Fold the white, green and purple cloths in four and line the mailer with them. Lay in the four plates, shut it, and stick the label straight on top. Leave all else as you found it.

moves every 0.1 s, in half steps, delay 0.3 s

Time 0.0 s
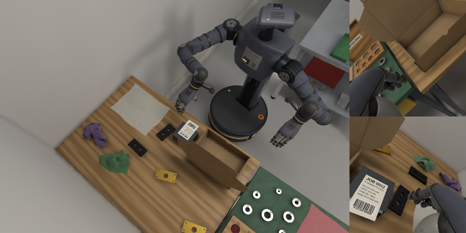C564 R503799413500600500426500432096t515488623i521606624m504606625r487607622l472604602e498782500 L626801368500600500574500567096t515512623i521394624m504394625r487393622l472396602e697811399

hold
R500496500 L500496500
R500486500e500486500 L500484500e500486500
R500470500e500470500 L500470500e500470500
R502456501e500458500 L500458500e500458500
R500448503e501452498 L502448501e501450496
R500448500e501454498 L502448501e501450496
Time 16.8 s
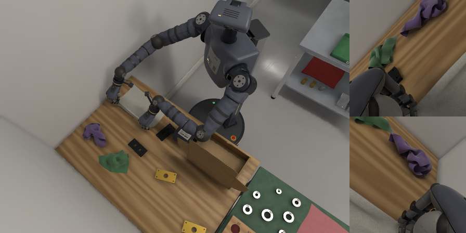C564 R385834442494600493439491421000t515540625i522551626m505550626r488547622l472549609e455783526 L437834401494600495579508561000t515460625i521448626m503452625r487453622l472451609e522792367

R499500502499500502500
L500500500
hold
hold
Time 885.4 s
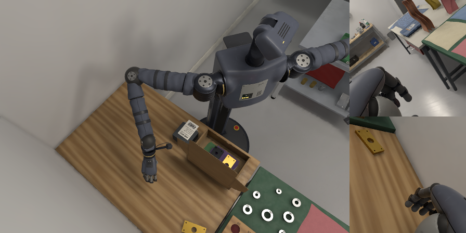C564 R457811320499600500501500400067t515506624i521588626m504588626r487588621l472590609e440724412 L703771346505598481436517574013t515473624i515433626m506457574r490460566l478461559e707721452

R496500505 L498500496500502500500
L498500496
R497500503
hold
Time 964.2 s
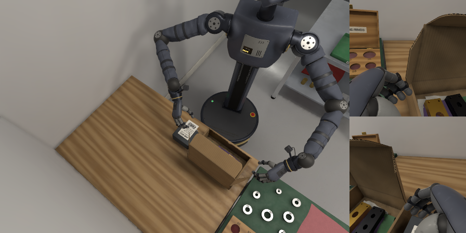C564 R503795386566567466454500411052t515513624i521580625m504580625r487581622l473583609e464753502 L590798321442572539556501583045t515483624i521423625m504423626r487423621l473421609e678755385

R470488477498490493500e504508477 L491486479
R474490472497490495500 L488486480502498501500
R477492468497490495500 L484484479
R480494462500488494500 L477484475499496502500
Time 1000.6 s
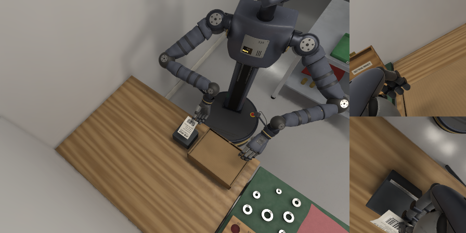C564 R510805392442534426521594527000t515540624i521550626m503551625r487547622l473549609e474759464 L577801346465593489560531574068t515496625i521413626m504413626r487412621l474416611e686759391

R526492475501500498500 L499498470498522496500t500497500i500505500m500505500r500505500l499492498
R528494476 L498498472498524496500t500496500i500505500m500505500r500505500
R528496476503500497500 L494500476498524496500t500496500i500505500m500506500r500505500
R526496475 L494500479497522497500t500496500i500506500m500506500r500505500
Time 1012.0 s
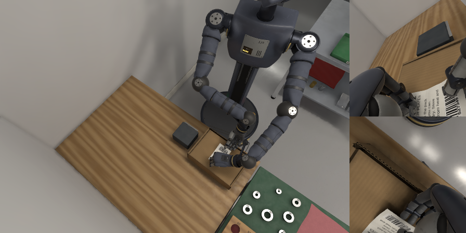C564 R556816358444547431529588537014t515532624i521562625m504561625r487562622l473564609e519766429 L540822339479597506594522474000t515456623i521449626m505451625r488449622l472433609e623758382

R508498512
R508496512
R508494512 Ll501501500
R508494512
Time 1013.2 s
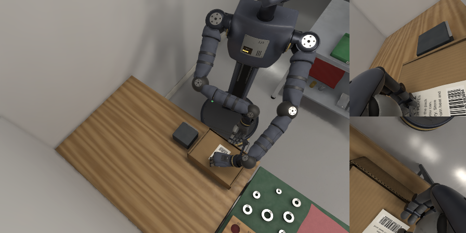C564 R562813365444547431529588537014t515532624i521562625m504561625r487562622l473564609e519767430 L540822339479597506594522474000t515456623i521449626m505451625r488449622l472436609e623758382

hold
Ll501501500
Rt500495500i500505500m500505500r500505500l500505500 Ll501501500
R498498506t500486500i500513500m500513500r500510500l500511500
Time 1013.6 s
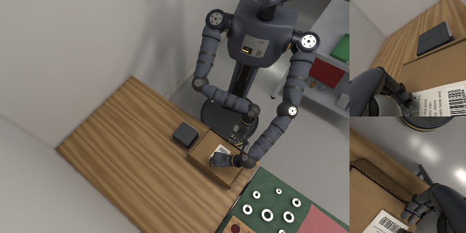C564 R562812366444547431529588537014t515532624i521562625m504561625r487562622l473564609e519767430 L540822339479597506594522474000t515456623i521449626m505451625r488449622l472437609e623758382

R494490516500498500500t500479500i500520500m500515500r500516500l499519500 Ll500501500
R488480529t500475500i500524500m500519500r500521500l499523499
R482472540499498502500t500474500i500522500m500522501r500525500l500523496 Ll500501500
R477472543499498502500i500515500m500521500 Ll500501500
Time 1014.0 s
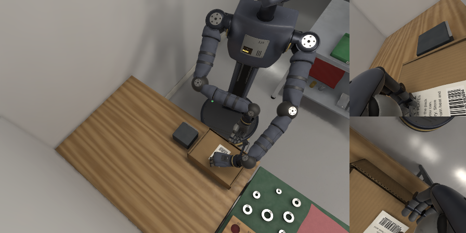C564 R562812367445547431529588537039t515520624i521574625m504573625r487572622l473576610e518767430 L540822339479597506594522474000t515456623i521449626m505451625r488449622l473438609e623758382

R473474545499498502500t500491500i500509500r500512499l500507497
R471476544499498502500 L500504500l500501500
R471480544499498502500 Ll500501500
R470482542499498502500
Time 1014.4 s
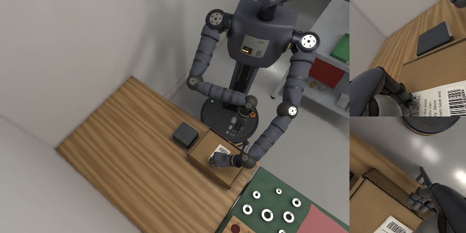C564 R557806377446546429528589537089t515494624i521598626m504598626r487597622l473597606e510767433 L540822339479597506594522474000t515456623i521449626m505451625r488449622l472439609e623758382

R467484543497498503500 L500506500l500501500
R464484543
R462484542499498502500e457488524 Ll500501500
R461484540497498500500e452470517 Ll501501500
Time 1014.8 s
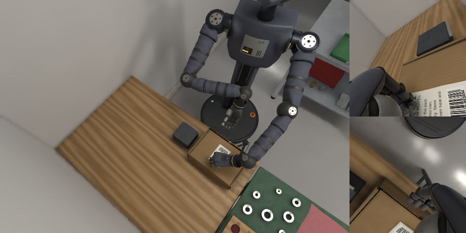C564 R551801386447544428526590536090t515494625i521600626m504599626r487600621l472600605e501766438 L540822339479597506594522474000t515456623i521449626m505451625r488449622l472440609e623758382

R460486542496498502500e450466518
R458486543497498503500 Ll500501500
R457486545
R457488542499498502500
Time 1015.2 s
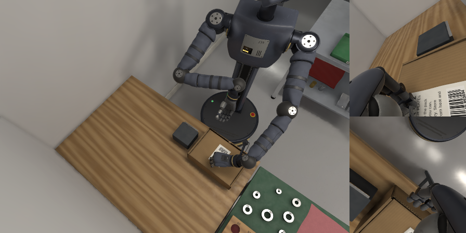C564 R543798396448542426524591534090t515494625i521599626m504599626r487600621l472600605e491762443 L540822339479597506594522474000t515456623i521449626m505451625r488449622l473442609e623758382

R455490538497498503500 Ll500501500
R452494538497498503500
R455496538497498503500
R467496527 Ll500501500
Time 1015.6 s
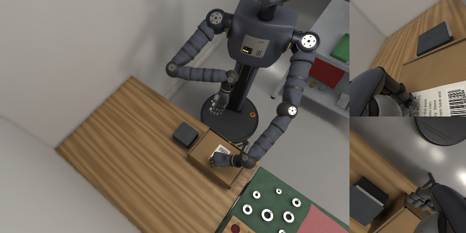C564 R534795405449540424522592533090t515494625i521599626m504599626r487600621l472600605e481759451 L540822339479597506594522474000t515456623i521449626m505451625r488449622l472442609e622758382

R477498515499500502500
R488498505
R497500500 Ll501501500
hold
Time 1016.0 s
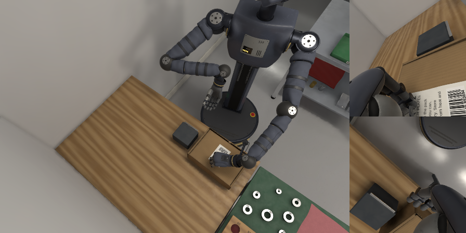C564 R526794411449538423521593532090t515494625i521599626m504599626r487600621l472600605e474756460 L540822339479597506594522474000t515456623i521449626m505451625r488449622l472444609e622758382

hold
Ll500501500
hold
L499506502
L497506503l500501500
L493506505
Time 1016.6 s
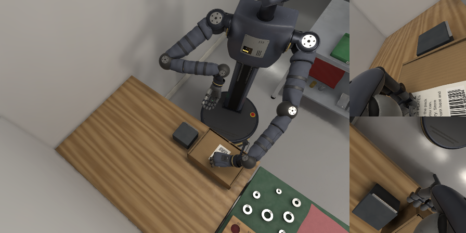C564 R526794412449538423520593532090t515494625i521599626m504599626r487600621l472600605e474756460 L540822339479597506594522474000t515456623i521449626m505451625r488449622l473445609e622758382

L489506509
L487506512500502500500m500504498l500501500
L485506511
L484506513
L484504513l500501500
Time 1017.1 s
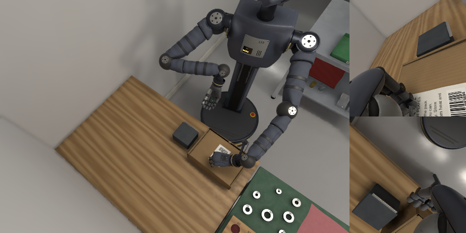C564 R526794412449538423520593532090t515494625i521599626m504599626r487600621l472600605e474756460 L539822340479597506594522474000t514455623i521449626m505450625r488449622l473446609e622758382

L487506512
L491506508
hold
L497506503
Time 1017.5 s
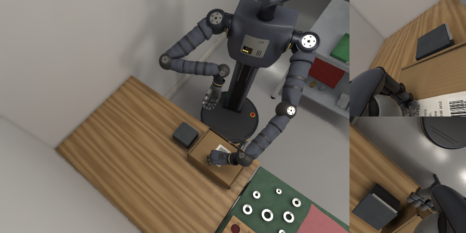C564 R526794412449538423520593532090t515494625i521599626m504599626r487600621l472600605e474756460 L536822342479597506594522473000t514455623i521449626m504451625r488449622l472447609e621759383

hold
hold
L505506497
L519506487
L531506479500498500500
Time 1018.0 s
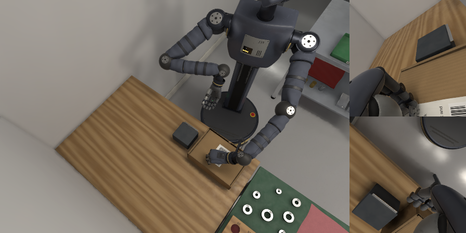C564 R526794412449538423520593532090t515494625i521599626m504599626r487600621l472600605e474756460 L535822343478597506594522473000t514455623i521449626m504451625r488449622l472448609e621759383

L535506474
L532506477
L528506479
L524506481
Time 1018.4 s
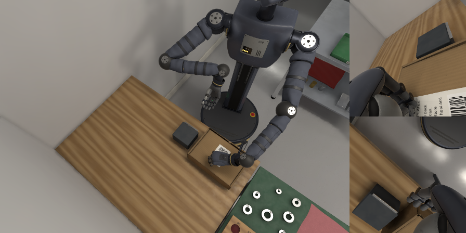C564 R526794412449538423520593532090t515494625i521599626m504599626r487600621l472600605e474756460 L540822339478597506594523474000t515455622i522448626m504450625r488449622l472448609e623759382

L520506486
L517506489
L515506489
L514506496
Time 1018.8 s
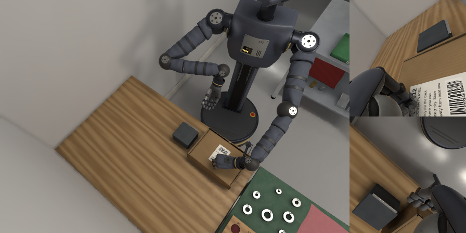C564 R526794412449538423520593532090t515494625i521599626m504599626r487600621l472600605e474756460 L544822336478597506594523474000t515455622i522448626m504450625r488449622l472448609e623758382

L513506506
L517506514
L520506522
L518506523
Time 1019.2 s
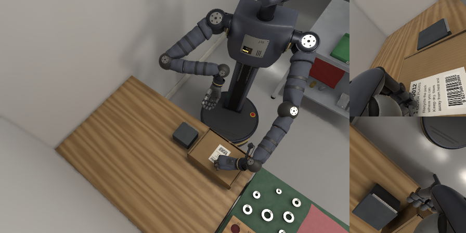C564 R526794412449538423520593532090t515494625i521599626m504599626r487600621l472600605e474756460 L547822335478597506594523474000t514455622i522448626m504450625r488449622l472448609e626758381

L509506518500500500500
L497506513
L486506514
L478506520
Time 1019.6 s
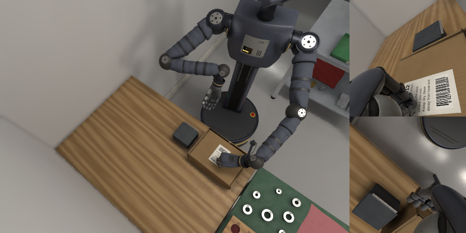C564 R526794412449538423520593532090t515494625i521599626m504599626r487600621l472600605e474756460 L550822339478597505594523474000t514455622i522448626m504450625r488449622l472448609e635761381

L472506524
L468506525
L468506525
L472506524
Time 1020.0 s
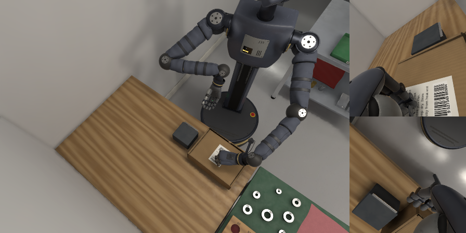C564 R526794412449538423520593532090t515494625i521599626m504599626r487600621l472600605e474756460 L546822342478597505594522474000t514455622i521448626m504450625r488449622l472448609e635762381

L475506521
L483506517
L491506514
L503506515
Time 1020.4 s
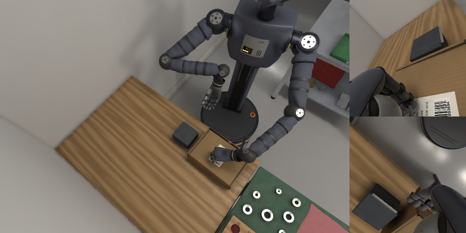C564 R526794412449538423520593532090t515494625i521599626m504599626r487600621l472600605e474756460 L540822347478597506594523474000t514455622i521448626m504450625r488449622l472448609e632763382

L515506523
L519506524
L517506520
L512506510
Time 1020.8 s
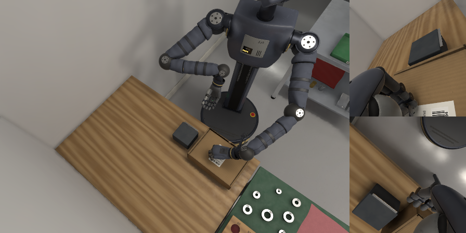C564 R526794411449538423520593532090t515494625i521599626m504599626r487600621l472600605e474756460 L540822350478597505594523474000t514455622i521448626m504450625r488449622l472448609e635764382

L509506502
L511506493
L516506490
L521506484
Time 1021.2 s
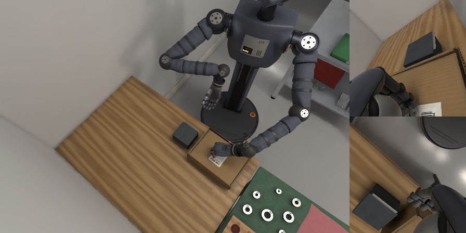C564 R526794412449538423520593532090t515494625i521599626m504599626r487600621l472600605e474756460 L543822353478597506594523474000t514454622i522448626m504450625r488449622l472448609e640764382

L525506482
L527506481
L528506479
L532506475
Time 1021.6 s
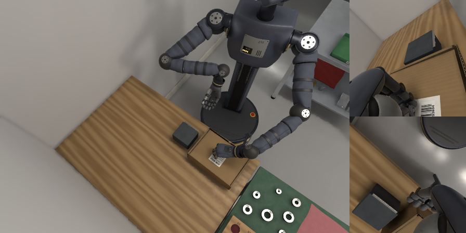C564 R526794412449538423520593532090t515494625i521599626m504599626r487600621l472600605e474756460 L546822350478597506594523474000t515454622i522448626m504450625r488449622l472448609e641764382

L534506472
L528506476
L516506487
hold
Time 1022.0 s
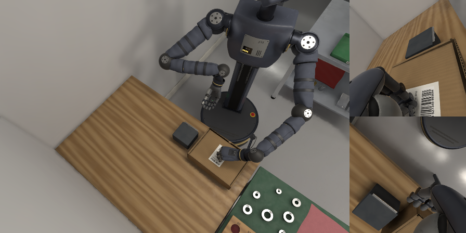C564 R526794412449538423520593532090t515494625i521599626m504599626r487600621l472600605e474756460 L552822345478597506594523474000t515454622i522448626m504450625r488449622l472448609e643764382

hold
hold
L507506504
L517506511
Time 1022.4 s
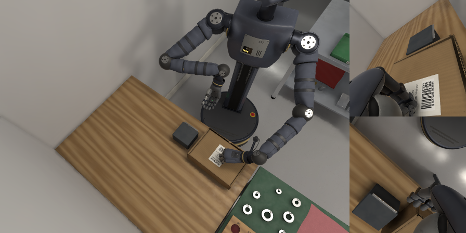C564 R526794412449538423520593532090t515494625i521599626m504599626r487600621l472600605e474756460 L554822344478597506594523474000t515454622i522448626m504450625r488449622l472448609e644764382

L520506517
L519506518
L513506516501500498500
L505506510
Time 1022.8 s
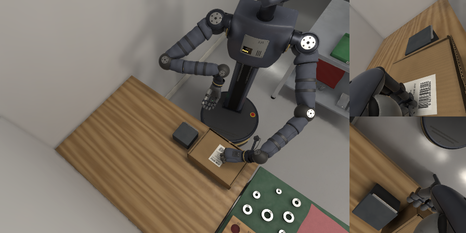C564 R526794411449538423520593532090t515494625i521599626m504599626r487600621l472600605e474756460 L556822345478597505594523474000t514454622i522448626m504450625r488449622l472448609e648764382

L496506507
L490506512
L483506517
L478506520
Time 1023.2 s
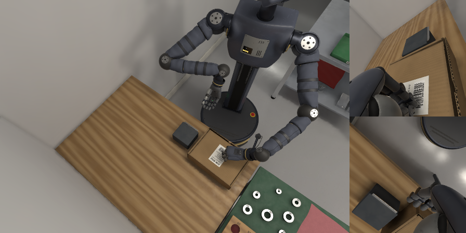C564 R526794411449538423520593532090t515494625i521599626m504599626r487600621l472600605e474756460 L557822348478597506594522474000t514454622i522448626m504450625r488449622l472448609e650765383

L475506521
L472506521
L471506522
L473506522
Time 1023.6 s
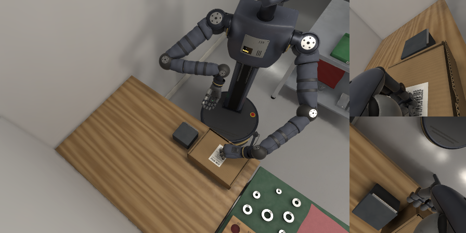C564 R526794412449538423520593532090t515494625i521599626m504599626r487600621l472600605e474756460 L553822351478597506594522474000t514454622i522448626m504450625r488449622l472448609e649765383

L478506520
L481506516
L487506512
L495506512
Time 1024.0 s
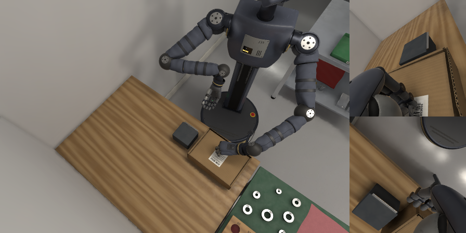C564 R526794412449538423520593532090t515494625i521599626m504599626r487600621l472600605e474756460 L548822355478597506594522474000t514454622i522448626m504451625r488449622l472448609e646766383

L504506514
L513506522
L516506521
L514506514
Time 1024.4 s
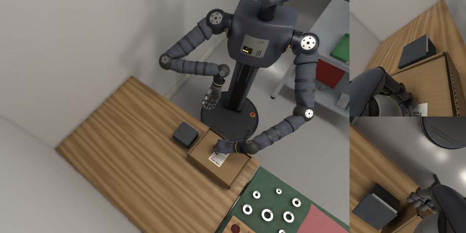C564 R526794411449538423520593532090t515494625i521599626m504599626r487600621l472600605e474756460 L547822357478597506594522474000t514454622i522448626m504450625r488449622l472448609e647767383

L510506506
L507506501
L508506496
R500500500 L514506493
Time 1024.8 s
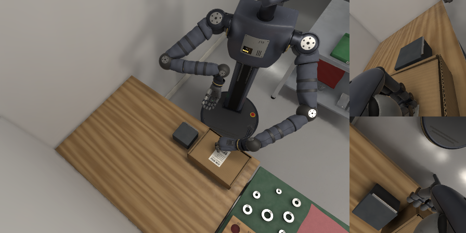C564 R526794412449538423520593532090t515494625i521599626m504599626r487600621l472600605e474756460 L549823360478597506594523474000t514454622i522448626m504450625r488449622l472448609e651767384

L517506489
L520506486
L521506484
L523506482
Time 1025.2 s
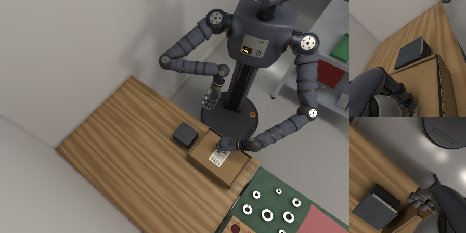C564 R526794412449538423520593532090t515494625i521599626m504599626r487600621l472600605e474756460 L551823359478597506594523474000t514454622i522448626m504450625r488449622l472448609e652767384

L524506481
L527506478
L529506478
L531506476
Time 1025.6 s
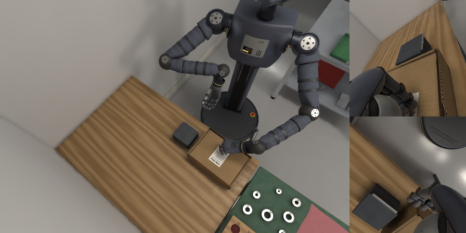C564 R526794412449538423520593532090t515494625i521599626m504599626r487600621l472600605e474756460 L555823356478597506594523474000t514454622i522448626m504450625r488449622l472448609e654767384

L524506481
L515506489
hold
hold
